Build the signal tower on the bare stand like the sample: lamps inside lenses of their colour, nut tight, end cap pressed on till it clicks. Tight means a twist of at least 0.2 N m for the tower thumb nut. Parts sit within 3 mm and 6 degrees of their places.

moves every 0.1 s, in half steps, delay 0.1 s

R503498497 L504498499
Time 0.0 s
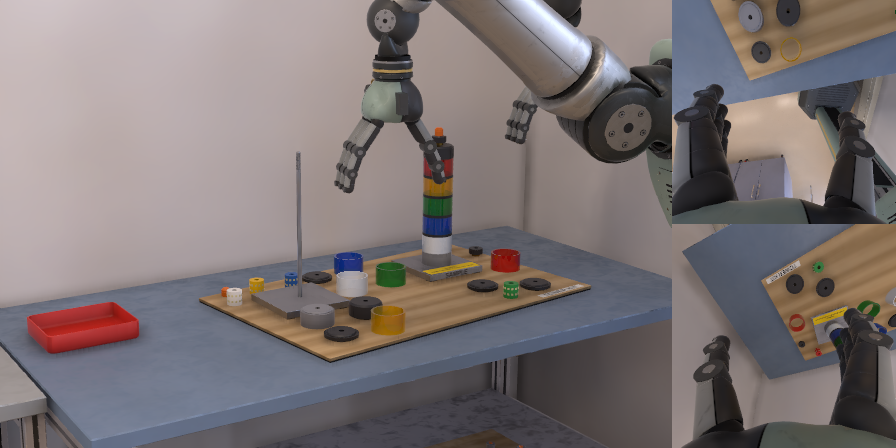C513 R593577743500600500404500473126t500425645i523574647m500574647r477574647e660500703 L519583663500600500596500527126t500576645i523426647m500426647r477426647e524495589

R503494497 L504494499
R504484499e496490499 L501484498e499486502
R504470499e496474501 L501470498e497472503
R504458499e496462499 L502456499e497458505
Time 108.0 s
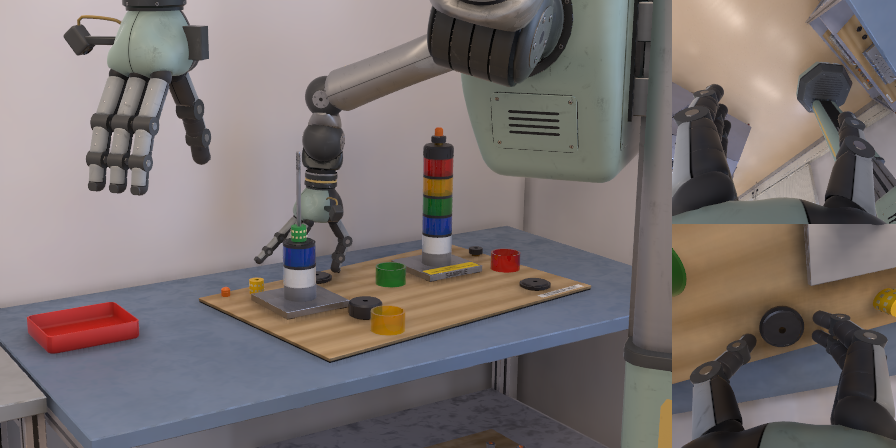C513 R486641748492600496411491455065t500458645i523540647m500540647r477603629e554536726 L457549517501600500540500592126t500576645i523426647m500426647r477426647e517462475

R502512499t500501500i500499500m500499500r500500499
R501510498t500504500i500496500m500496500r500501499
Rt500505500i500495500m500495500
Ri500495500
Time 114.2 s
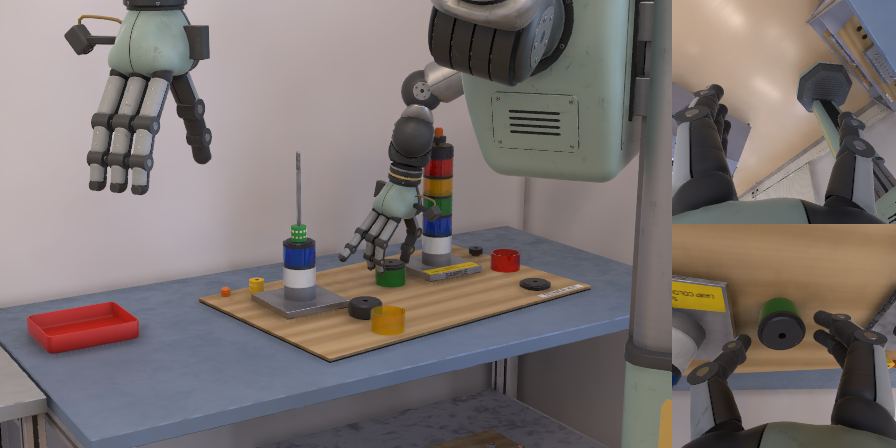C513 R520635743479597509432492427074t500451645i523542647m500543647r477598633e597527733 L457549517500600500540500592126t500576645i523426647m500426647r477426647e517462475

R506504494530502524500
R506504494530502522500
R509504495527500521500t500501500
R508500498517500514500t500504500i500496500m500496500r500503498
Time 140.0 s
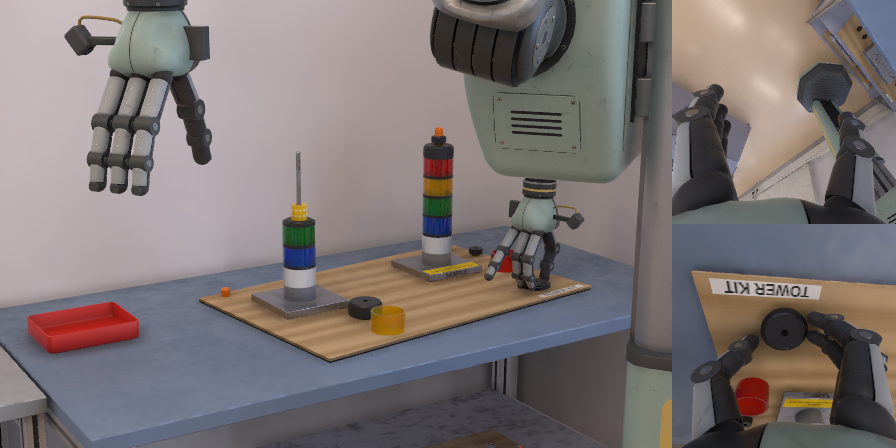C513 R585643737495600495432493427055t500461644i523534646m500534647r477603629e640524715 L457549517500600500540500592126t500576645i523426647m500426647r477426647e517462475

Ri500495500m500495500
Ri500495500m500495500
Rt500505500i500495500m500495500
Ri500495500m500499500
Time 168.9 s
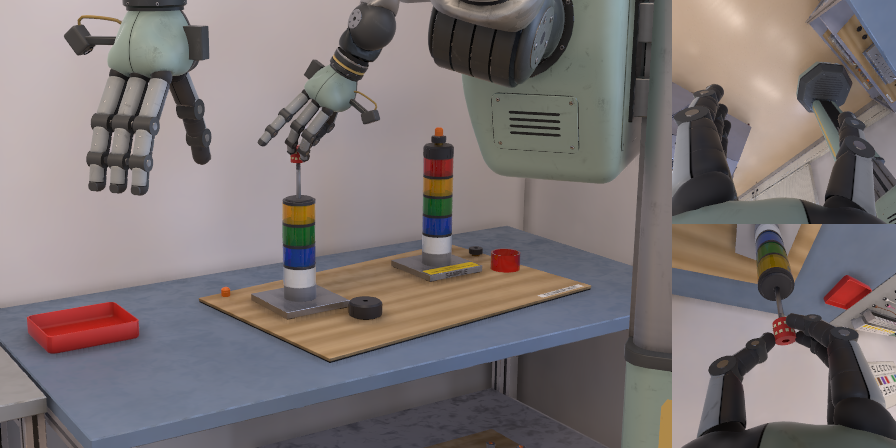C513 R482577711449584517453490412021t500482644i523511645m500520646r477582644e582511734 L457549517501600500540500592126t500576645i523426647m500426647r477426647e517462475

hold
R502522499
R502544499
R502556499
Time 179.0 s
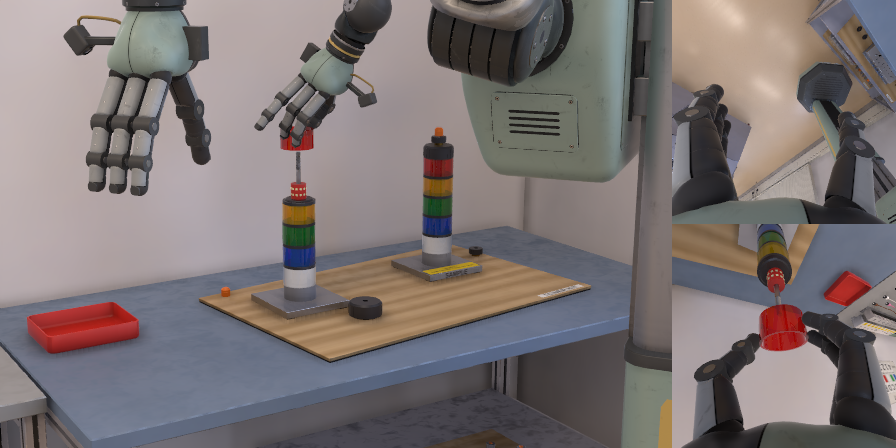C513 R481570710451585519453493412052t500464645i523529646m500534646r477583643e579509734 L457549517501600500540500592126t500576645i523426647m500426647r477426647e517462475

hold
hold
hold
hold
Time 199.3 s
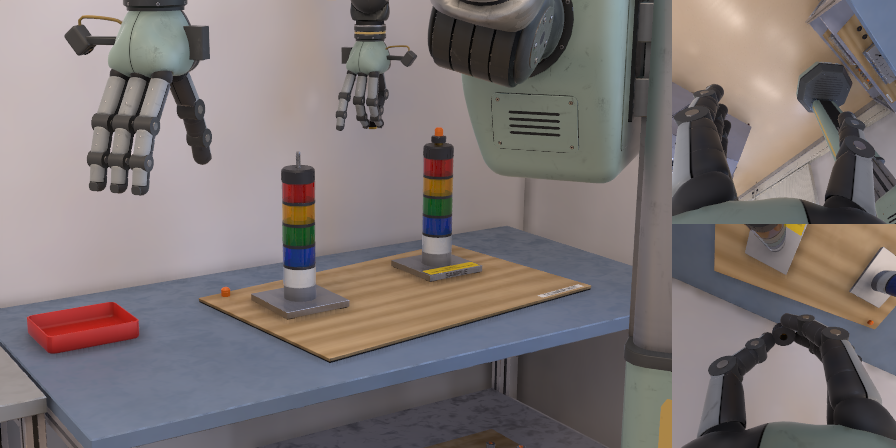C513 R511575773500600501456501410020t500481644i523506646m500519646r477578645e569496730 L457549517501600500540500592126t500576645i523426647m500426647r477426647e517462475

R453488399498470501500e494486495
R453488399498472501500e485484492
R450488398498472501500e477472486
R453486401498472501500e470472484
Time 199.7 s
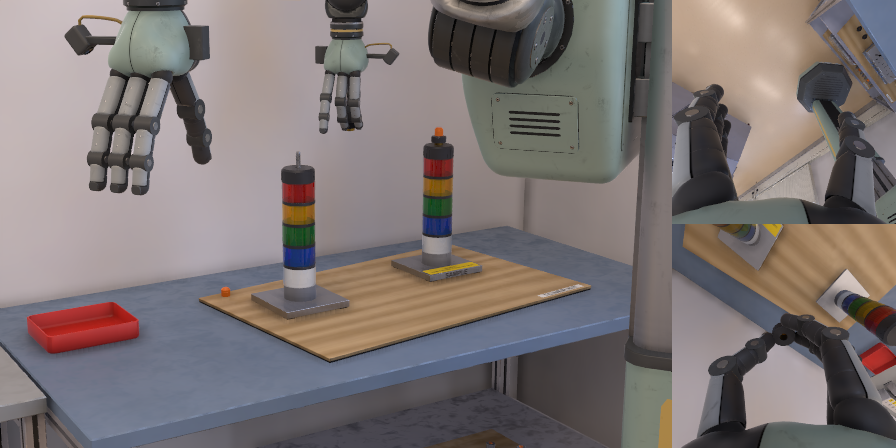C513 R500573752500600500477500403020t500481644i523506646m500519646r477578645e569492729 L457549517501600500540500592126t500576645i523426647m500426647r477426647e517462475

R453486399498472501500e466480485
R453488401498474501500e462484484
R453488399498476501500e454480479
R454492403500478500500e451470471
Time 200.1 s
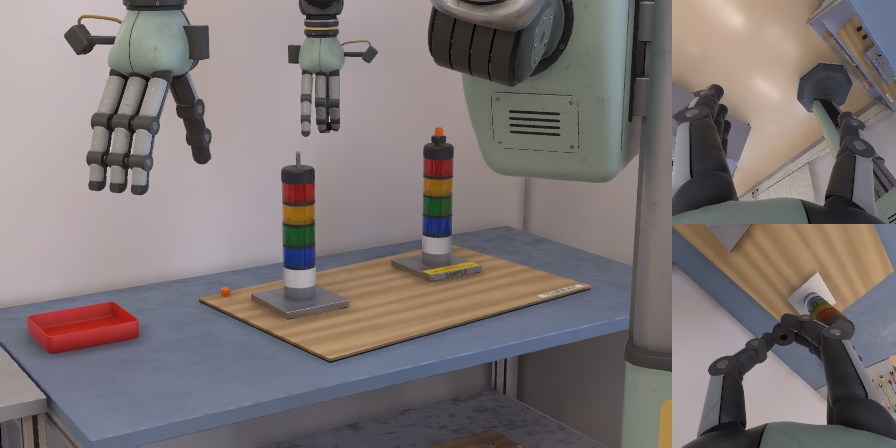C513 R490571731500600500497500400020t500481644i523506646m500519646r477578645e563486726 L457549517500600500540500592126t500576645i523426647m500426647r477426647e517462475

R454496405500478500500e448472468
R463504421498484501500e455486476
R477518446498490501500
R489520472
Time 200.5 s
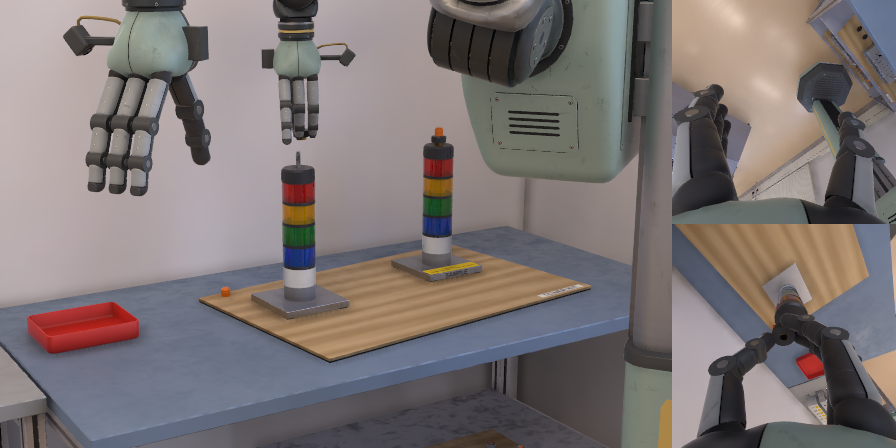C513 R480571712500600500511500401020t500481644i523506646m500519646r477578645e552481720 L457549517501600500540500592126t500576645i523426647m500426647r477426647e517462475

hold
R502500499
hold
R502498499
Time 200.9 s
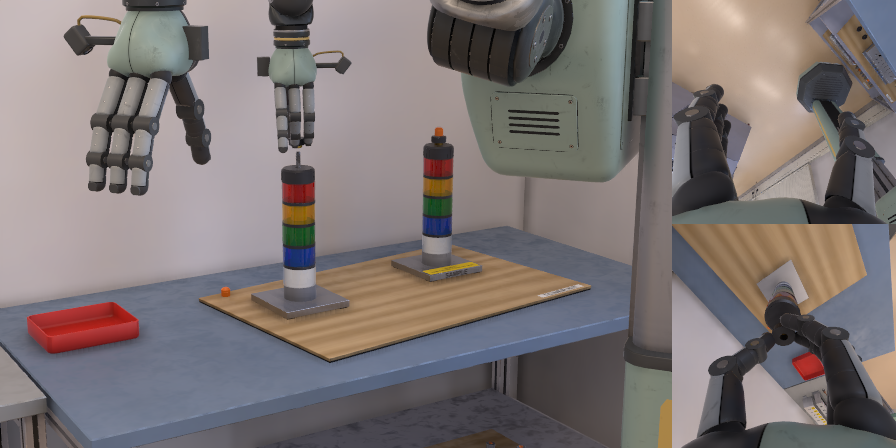C513 R479573710500600500512500401020t500481644i523506646m500519646r477578645e550482719 L457549517501600500540500592126t500576645i523426647m500426647r477426647e517462475

hold
hold
R502500501
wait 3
R502500501
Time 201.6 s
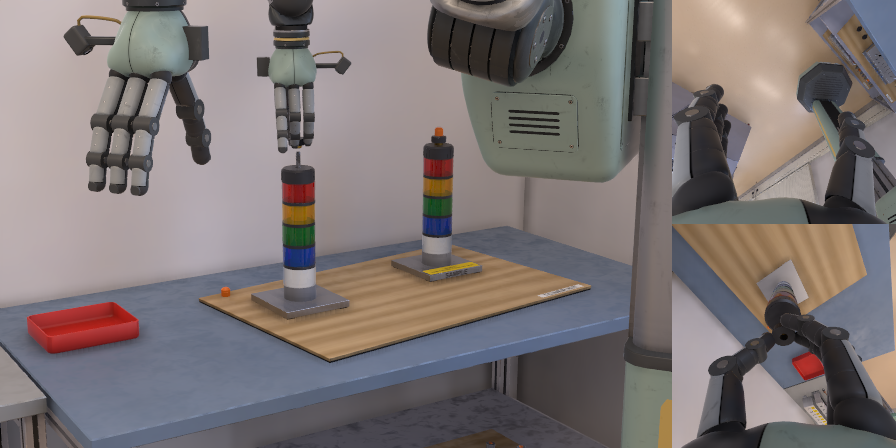C513 R479573710500600500512500401020t500481644i523506646m500519646r477578645e550482719 L457549517501600500540500592126t500576645i523426647m500426647r477426647e517462475

R505504503
R505506503
R505508503
R502510501
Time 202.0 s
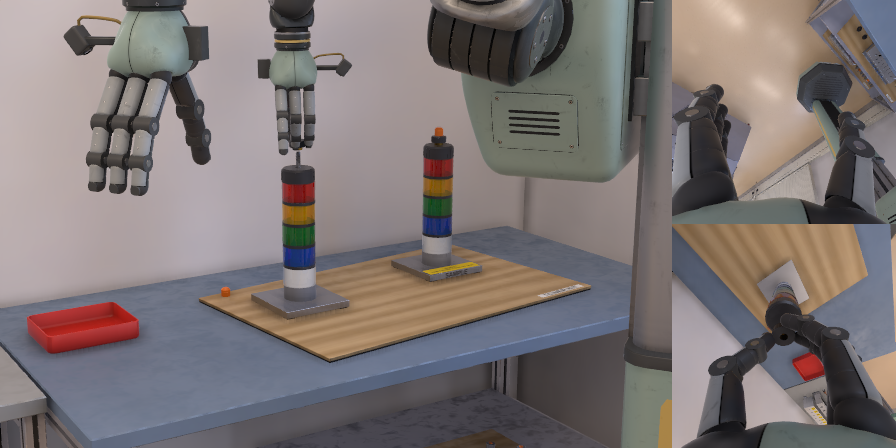C513 R479575710500600500512500401020t500481644i523506646m500519646r477578645e550483719 L457549517501600500540500592126t500576645i523426647m500426647r477426647e517462475

R502510499
R502498499
hold
hold
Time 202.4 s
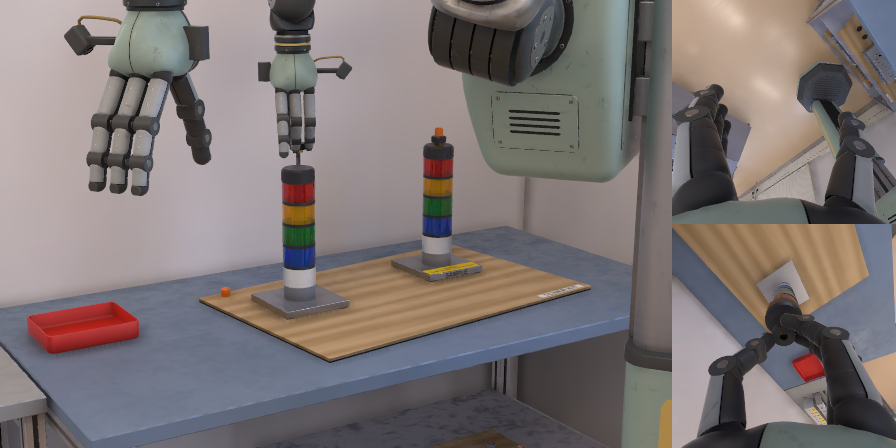C513 R479575711500600500512500401020t500481644i523505646m500518646r477578645e550484720 L457549517501600500540500592126t500576645i523426647m500426647r477426647e517462475

hold
hold
hold
R504494499
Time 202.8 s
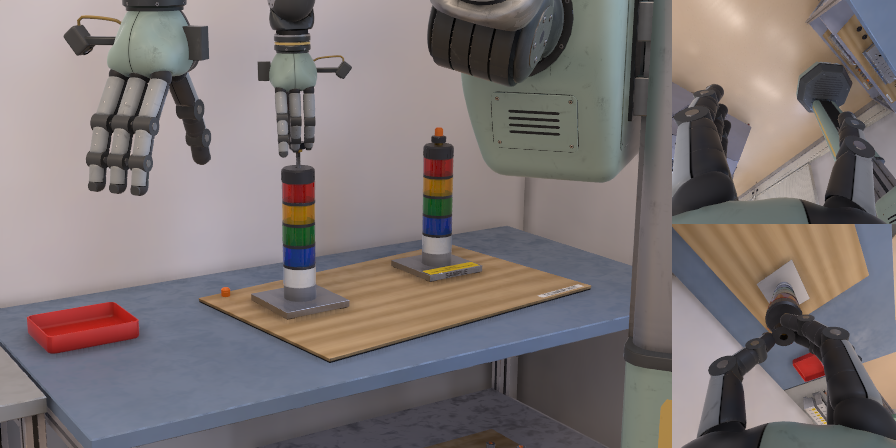C513 R479575711500600500512500401020t500481644i523505646m500518646r477578645e550484720 L457549517501600500540500592126t500576645i523426647m500426647r477426647e517462475

R504490499
R502492499
hold
hold
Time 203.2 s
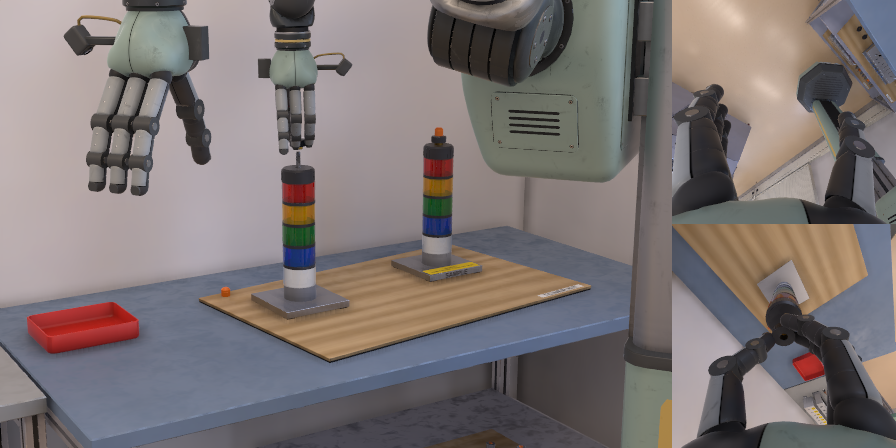C513 R479574710500600500512500401020t500481644i523505646m500518646r477578645e550483720 L457549517501600500540500592126t500576645i523426647m500426647r477426647e517462475

hold
R500500500
R498502499
R498506499
R500508500
R502510501
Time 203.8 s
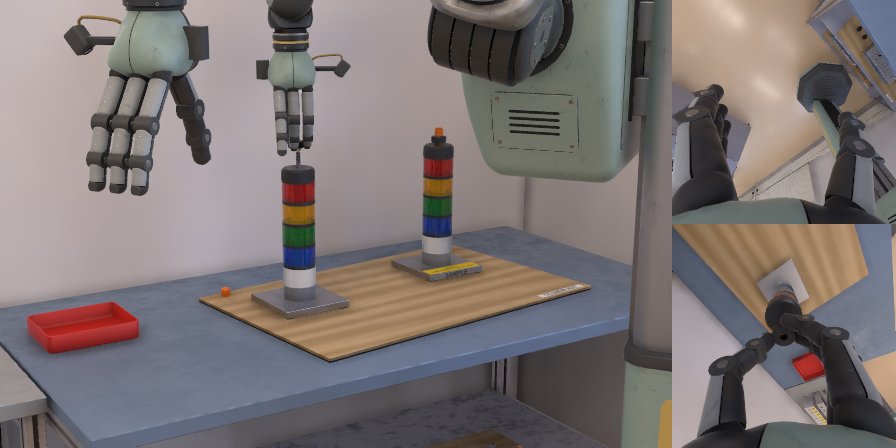C513 R479575710500600500512500401020t500481644i523505646m500518646r477578645e549483719 L457549517501600500540500592126t500576645i523426647m500426647r477426647e517462475

R502498501
hold
hold
hold
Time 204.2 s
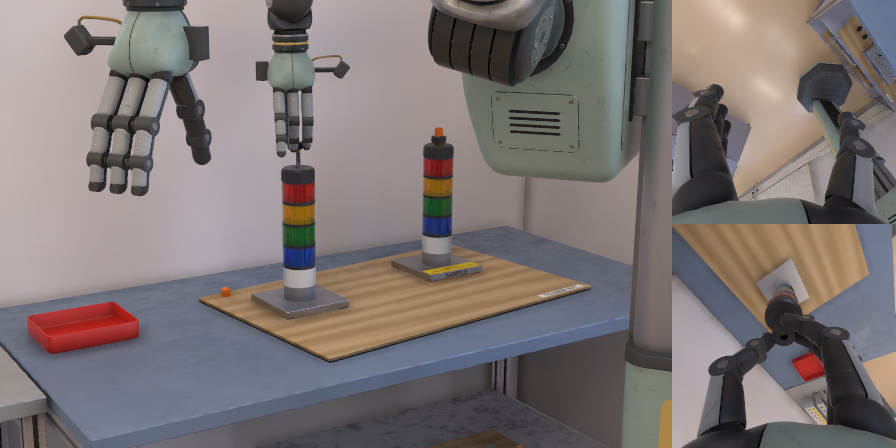C513 R479575710500600500512500401020t500481644i523505646m500518646r477578645e549484719 L457549517501600500540500592126t500576645i523426647m500426647r477426647e517462475

hold
hold
R504494501
R504490501
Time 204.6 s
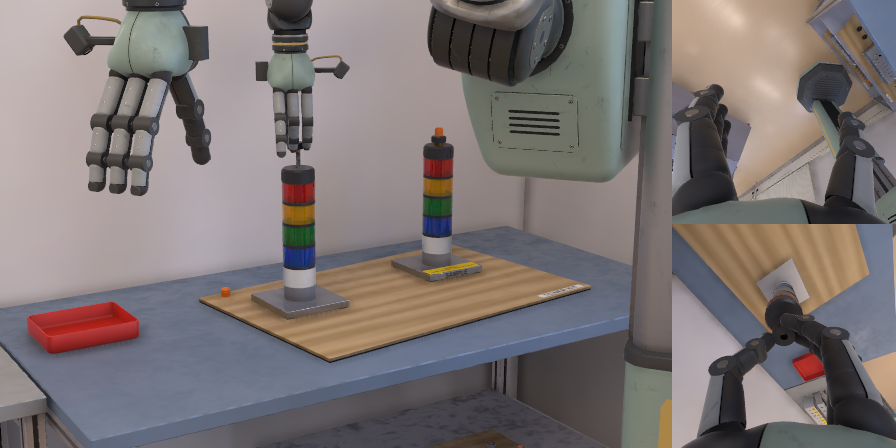C513 R479575710500600500512500401020t500481644i523505646m500519646r477578645e549484719 L457549517501600500540500592126t500576645i523426647m500426647r477426647e517462475

hold
hold
R502498499
hold
hold
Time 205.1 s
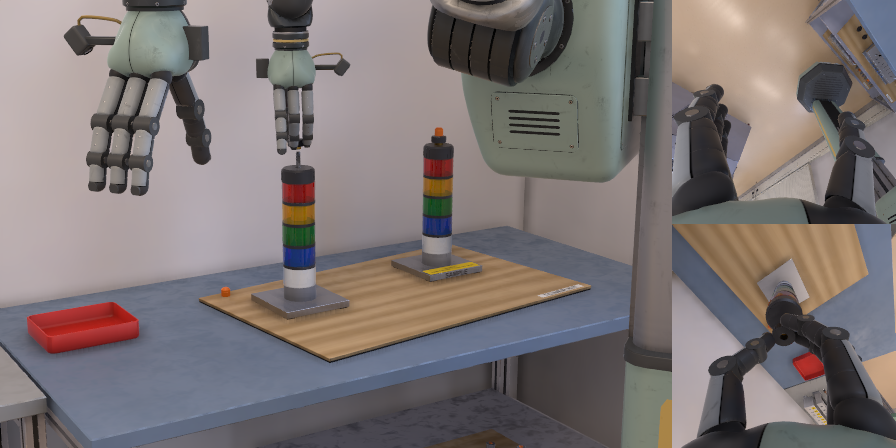C513 R479574711500600500512500401020t500481644i523506646m500519646r477578645e550483719 L457549517501600500540500592126t500576645i523426647m500426647r477426647e517462475

R506500500
R510502499i500497499
R508506500
R504508499
R502510499
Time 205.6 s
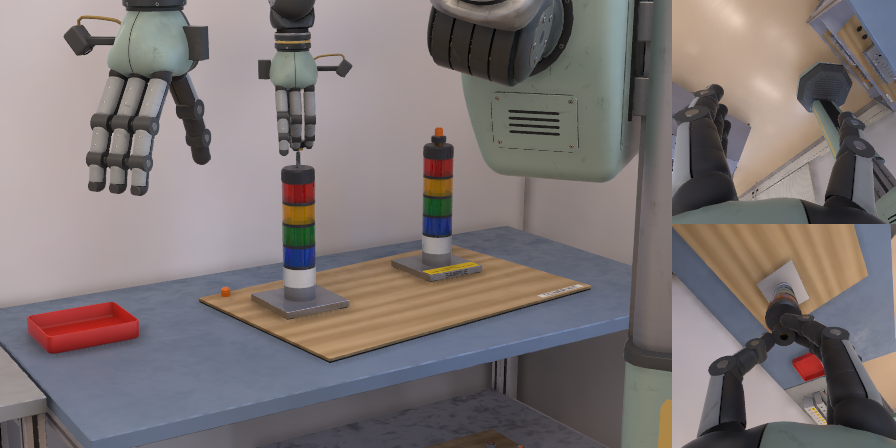C513 R480575710500600500512500401020t500481644i523506646m500519646r477578645e550484720 L457549517501600500540500592126t500576645i523426647m500426647r477426647e517462475

R502510499
R502510501
R504510501
R504510499
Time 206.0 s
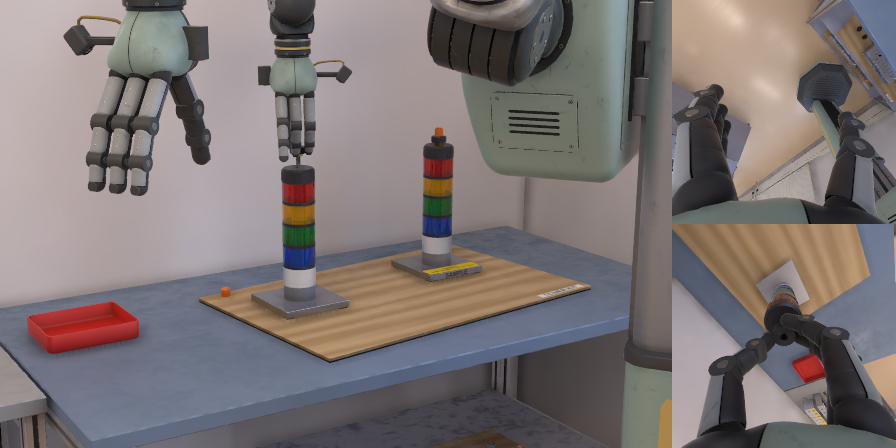C513 R479577710500600500512500401020t500481644i523506646m500519646r477578645e550485720 L457549517501600500540500592126t500576645i523426647m500426647r477426647e517462475

R504510499
R502510499
R502510501
R502510501
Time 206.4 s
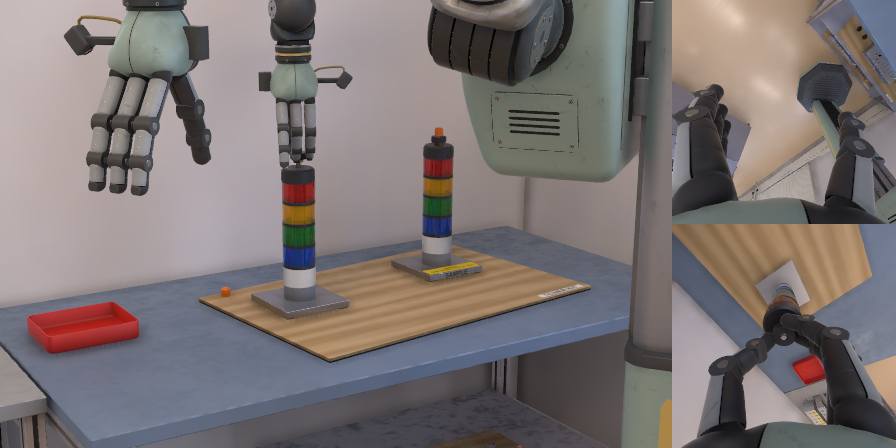C513 R480580710500600500512500401020t500481644i523506646m500519646r477578645e550486720 L457549517501600500540500592126t500576645i523426647m500426647r477426647e517462475

R502508499
R502498499
hold
hold
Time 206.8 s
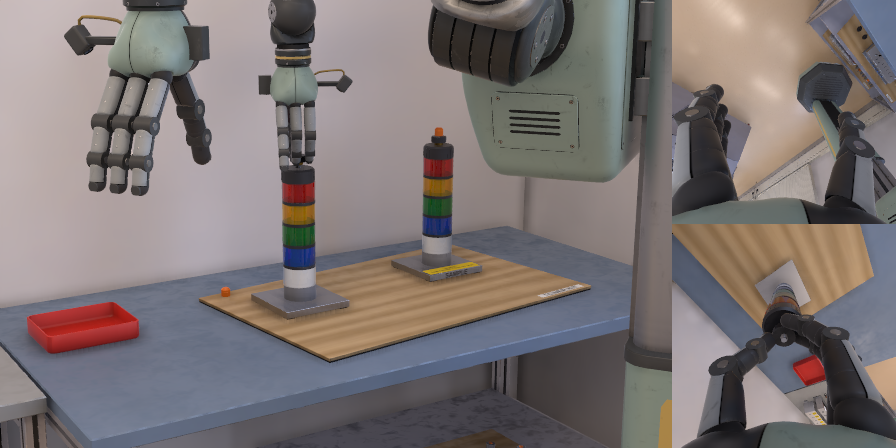C513 R480581710500600500512500401020t500481644i523506646m500519646r477578645e549487721 L457549517500600500540500592126t500576645i523426647m500426647r477426647e517462475

hold
hold
hold
R503498503500546500500m500493498
R504500505500594500500t500507497i500495498
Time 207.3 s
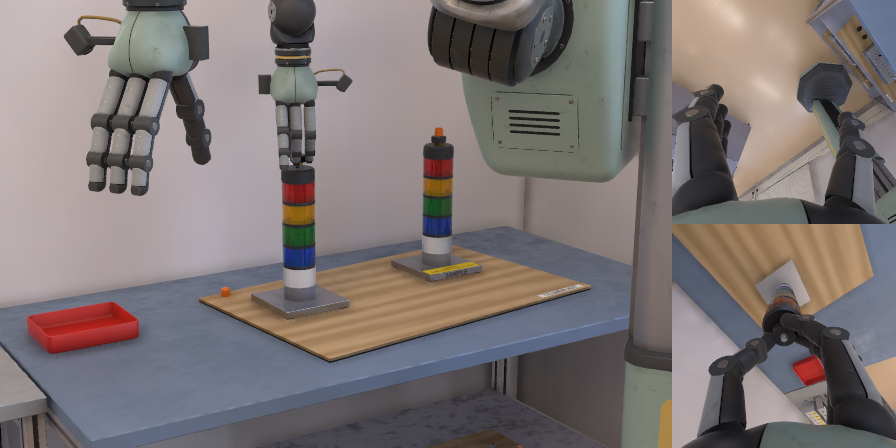C513 R480581710500600500508500400020t500481644i523506646m500519646r477578645e549487721 L457549517501600500540500592126t500576645i523426647m500426647r477426647e517462475

R504500507500612500500e500516506
R504498507502612499500e502514506
R506500506502614499500e500500500
R508500506502616499500e502498499
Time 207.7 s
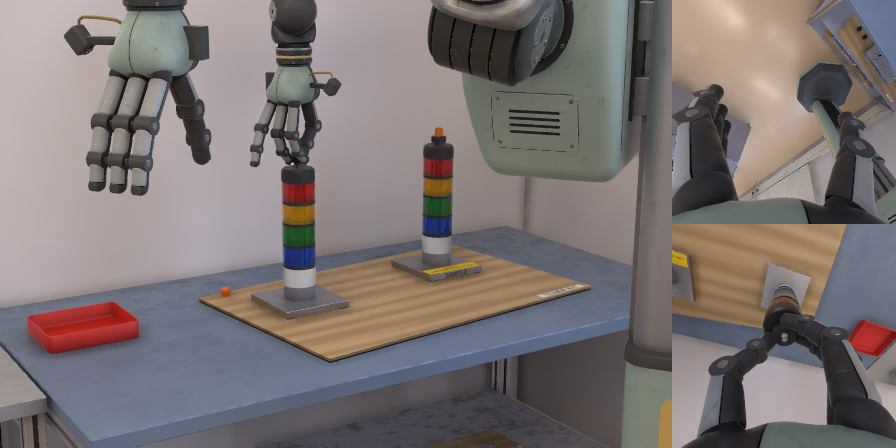C513 R480581711500600500432500427019t500482644i523506646m500519646r477578645e550490722 L457549517501600500540500592126t500576645i523426647m500426647r477426647e517462475

R508498506502614499500e503504503
R510498505500612500500e504496501
R510500505500612500500e504498501
R511500503502614499500t500505498i500497499m500494498e504510505
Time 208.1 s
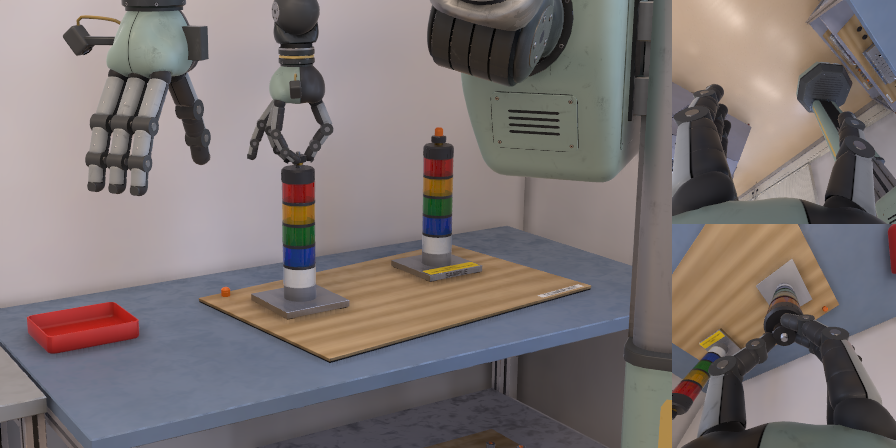C513 R481581712500600500400500502019t500482644i523506646m500519646r477578645e551490723 L457549517501600500540500592126t500576645i523426647m500426647r477426647e517461475

R511498501502614499500t500502500i500499500m500498500e502512506
R511500501502606499500t500499500i500501500m500501500e502496499
R507500504502562499500e499490496
R506498505500512500500t500499500i500501500m500501500
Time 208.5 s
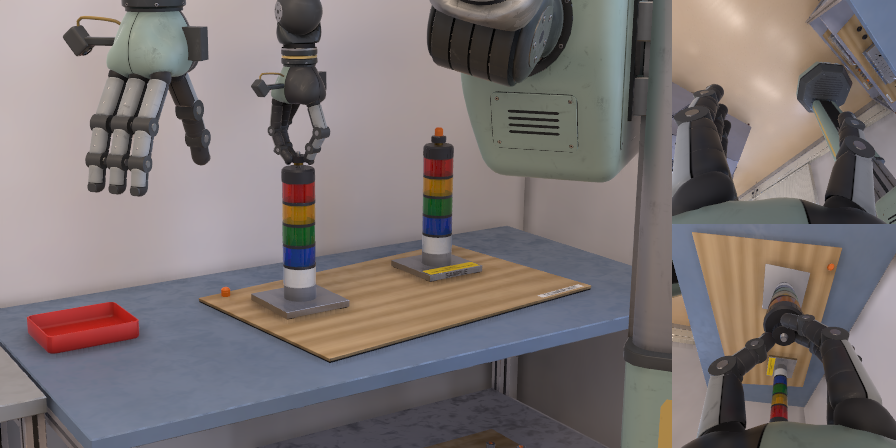C513 R482581711500600500430500572021t500480644i523506646m500519647r477578645e552490723 L457550517501600500540500592126t500576645i523426647m500426647r477426647e517462475

R506498505500490500500i500502500m500502500
R506500505500478500500t500498500i500504500m500504500
R502500506500444500500t500493500i500511500m500506500r500508496
R500500506500406500500t500492500i500516500m500504500r500516491e488484489
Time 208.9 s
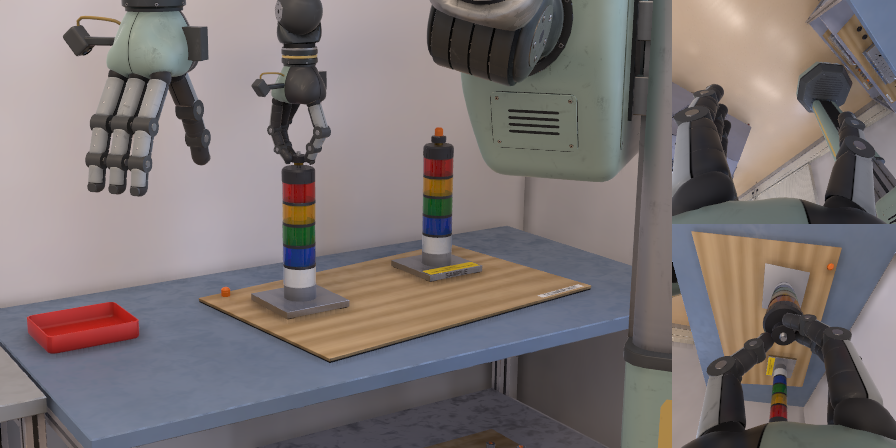C513 R482581712500600500423500564025t500479645i523508646m500522647r477578645e552490723 L457549517501600500540500592126t500576645i523426647m500426647r477426647e517461475

R499498504500386500500t500495500i500519500m500502500r500517491
R496496501500384500500t500499500i500513500m500499500r500516490
R495498497500386500500i500504500r500511492
R494500495500384500500t500502500i500498501r500507494
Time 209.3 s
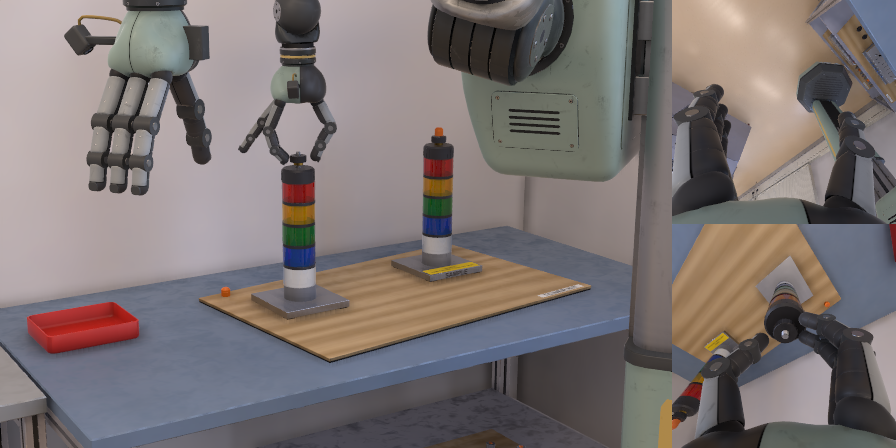C513 R481581713500600501401500487034t500473645i523527646m500524647r477597634e551486722 L457549517500600500540500592126t500576645i523426647m500426647r477426647e517461475

R497500497500386500500
R497498497498386501500
R498498494498386501500i500499500r500503497e494494494
R500498494500386500500e493504498
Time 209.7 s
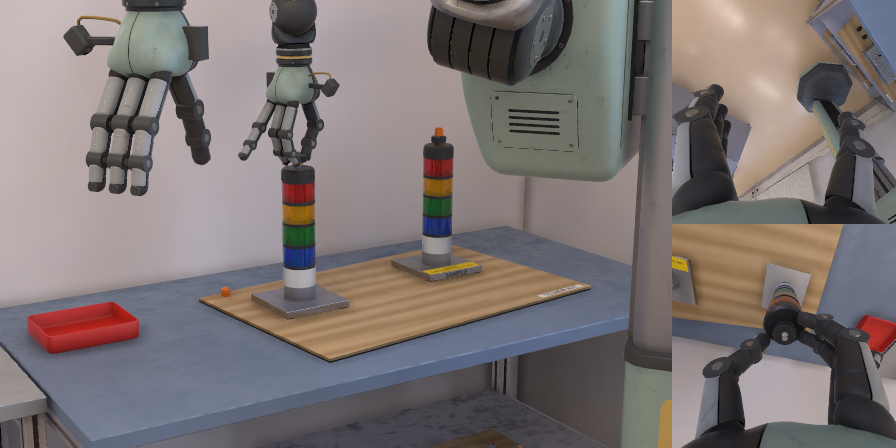C513 R480581712500600500446500416031t500475645i523524647m500524647r477600631e550484720 L457549517501600500540500592126t500576645i523426647m500426647r477426647e517461475

R502498493500388500500
R504498493498386501500e498500499
R504498493498386501500
R506500494500384500500e498504501
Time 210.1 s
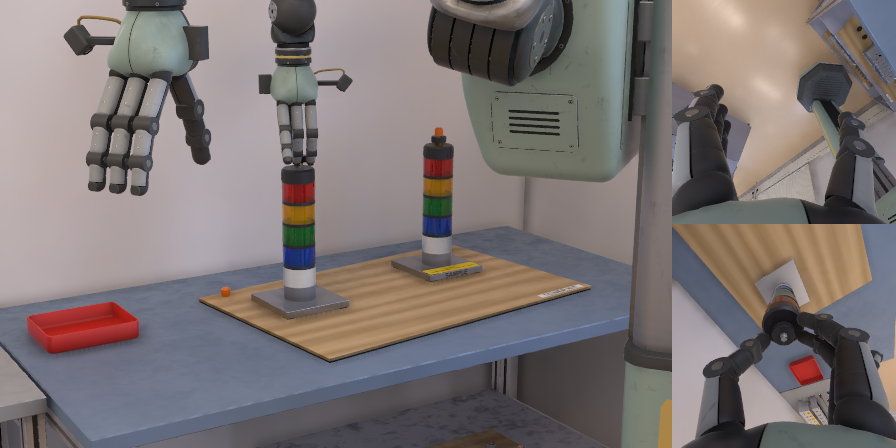C513 R480581710500600499527500404031t500475645i523524647m500524647r477600631e549484719 L457549517501600500540500592126t500576645i523426647m500426647r477426647e517462475

R506498494501384502500e499506502
R509500495498386501500
R510498497498386501500e502502501
R510498499500384500500e502500501
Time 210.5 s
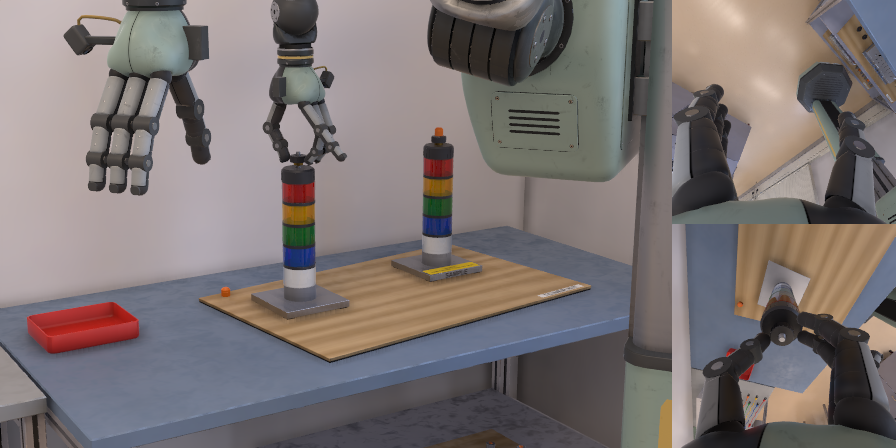C513 R481581709500600499591500458031t500475645i523524647m500524647r477600631e550484720 L457549517501600500540500592126t500576645i523426647m500426647r477426647e517462475

R511500501500386500500e502500501
R509498501498386501500e502500501
R509500501498386501500
R509498503500386500500t500501500i500498500m500498500r500502498
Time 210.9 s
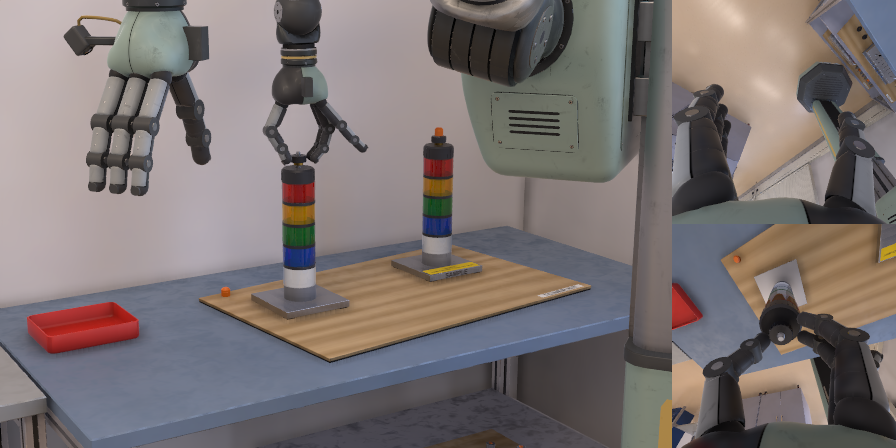C513 R482581709500600499591500541031t500475645i523524647m500524647r477600631e551484720 L457549517501600500540500592126t500576645i523426647m500426647r477426647e517462475

R508498506501386502500t500504500i500495500m500495500e502502501
R506498506499386502500i500495500e504512507
R505500509498386501500t500504500i500495500m500495500
R502498508500392500500t500504500i500495500m500495500r500503497
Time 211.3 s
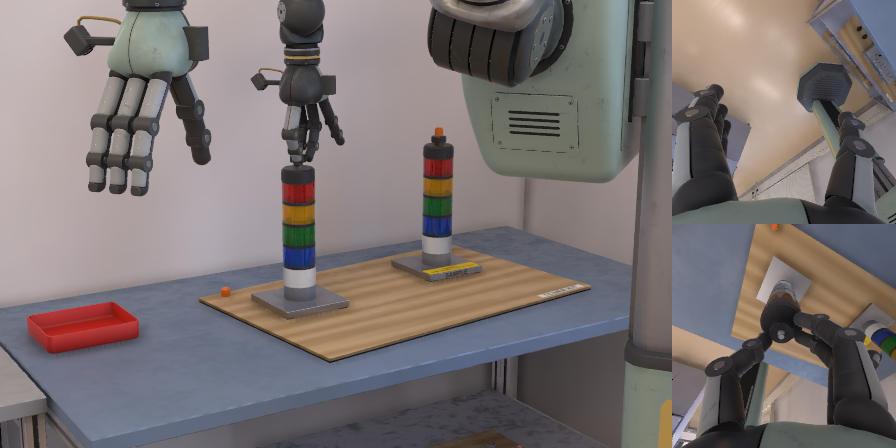C513 R483581710500600500529500596024t500478645i523520647m500520647r477599632e552484721 L457549517501600500540500592126t500576645i523426647m500426647r477426647e517462475

R503498503500434500500t500502500i500495500m500495500
R502498501500476500500t500499500i500495500m500495500
Ri500495500m500495500
Ri500494500m500499500
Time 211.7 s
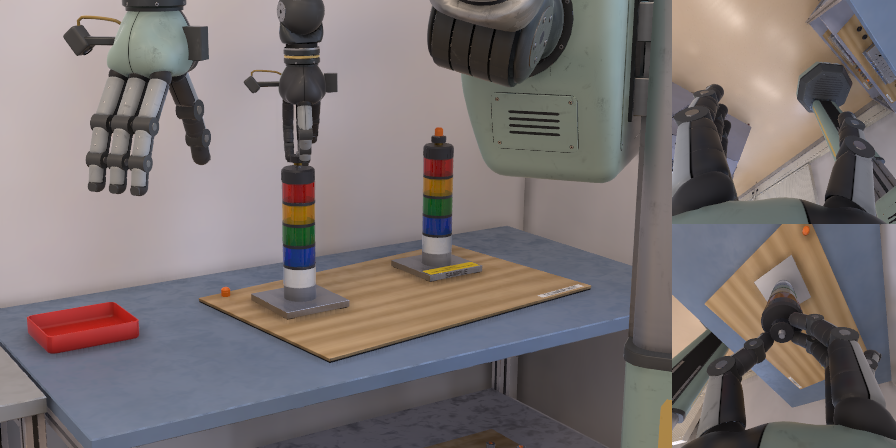C513 R483581711501600500489500599019t500478645i523514647m500515647r477599632e552482720 L457549517501600500540500592126t500576645i523426647m500426647r477426647e517462475

R504500499500508500500i500497500
R503500495500548500500t500504499i500498499m500497499r500503497
R501500491500592500500t500507498i500496498m500494498r500499500
R500500492500612500500t500506498i500497498m500495498r500497502
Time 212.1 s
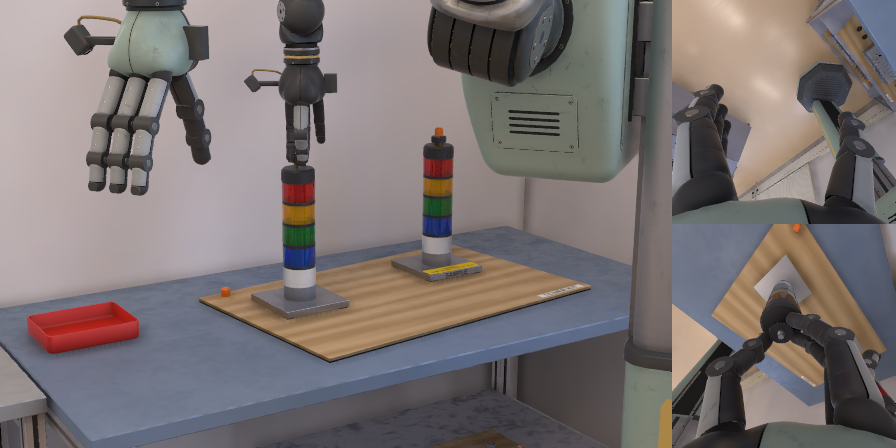C513 R483581711500600500513500599019t500478645i523512647m500515647r477599633e552483720 L457549517501600500540500592126t500576645i523426647m500426647r477426647e517462475

R500498492500614500500i500497498m500494498r500496503e492514502
R498498492502616499500t500506498i500496498m500493497r500497503
R494498494502616499500t500507498r500498502
R493498496500616500500i500495498m500492497r500498501
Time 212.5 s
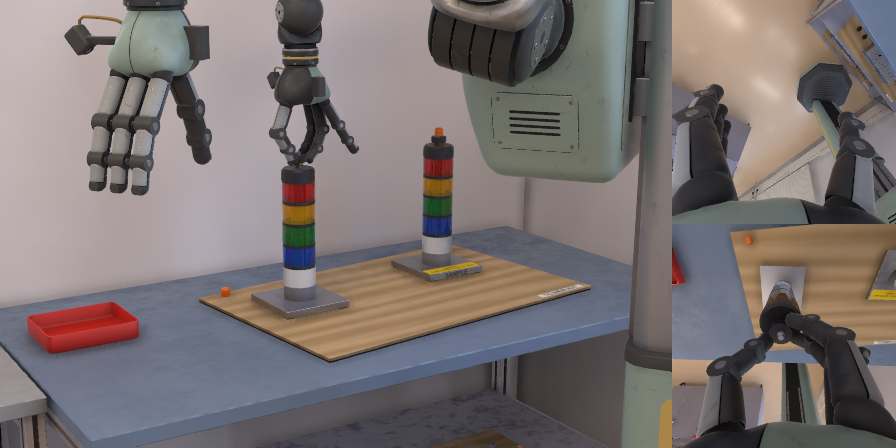C513 R483581709501600500584500555017t500479644i523511646m500514647r477591638e552487722 L457549517500600500540500592126t500576645i523426647m500426647r477426647e517462475

R494498500500618500500t500507498
R494498502502616499500e491504499
R494498502502616499500e489492493
R494498506502618501500
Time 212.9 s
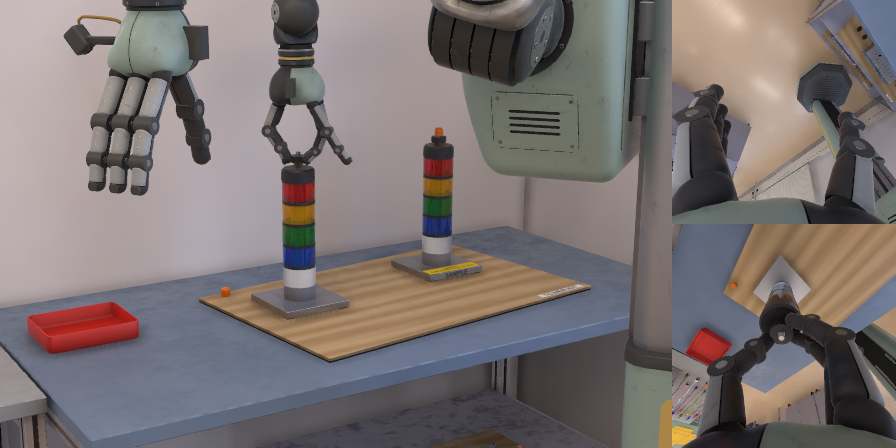C513 R481581708500600500596499471017t500480644i523511646m500514647r477585642e550490722 L457549517500600500540500592126t500576645i523426647m500426647r477426647e517462475

R496498507501616502500e495500497
R497498509500616500500e494494495
R499498511502616499500e493502498
R501498510502616499500e495500497
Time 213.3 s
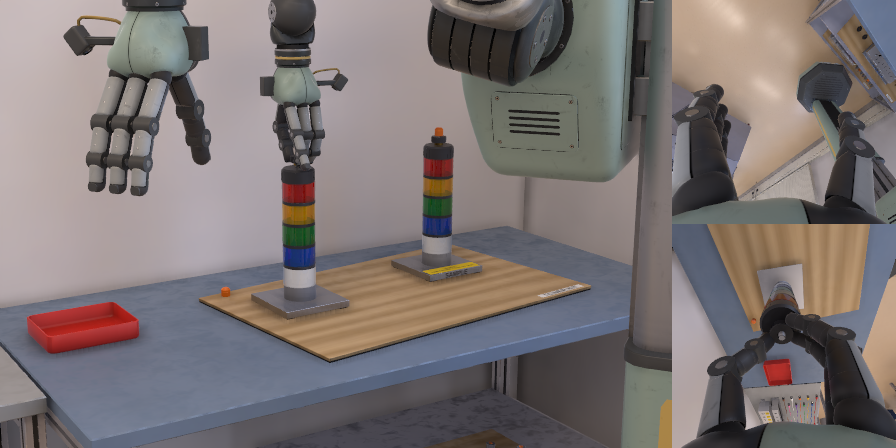C513 R479581709500600499541500409017t500480644i523511646m500515647r477585643e550489722 L457549517501600500540500592126t500576645i523426647m500426647r477426647e517462475

R504498511500618500500e497498497
R505498511500616500500e498504501
R507498510502616499500e498498499
R509498510502616499500e498498499
